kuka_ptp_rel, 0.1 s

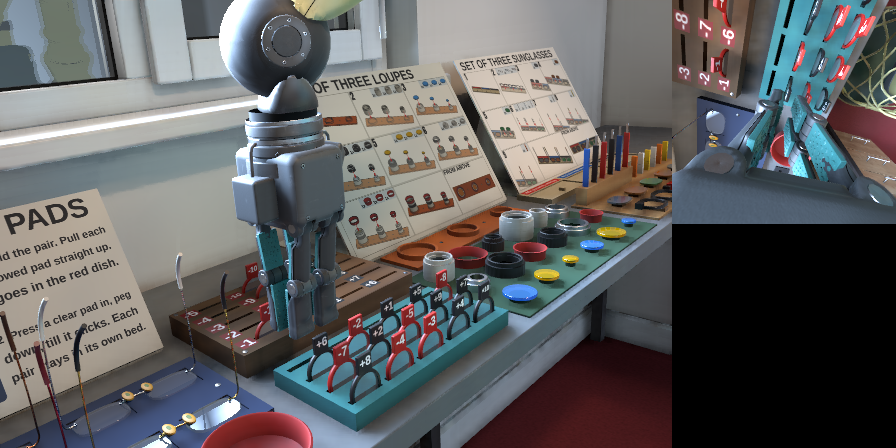R joints 152 -4 41 116 -24 -42 -28, 546 117 66, 0 0 -100, -100 10 -1, 13. Torso joints 405. Camera 198 463 294, 63 -72 -30, -77 -64 -8

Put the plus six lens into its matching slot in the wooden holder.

PTP_REL {A1 -0.40, A2 -0.49, A3 -0.31, A4 0.35, A5 -0.23, A6 1.06, A7 0.25}
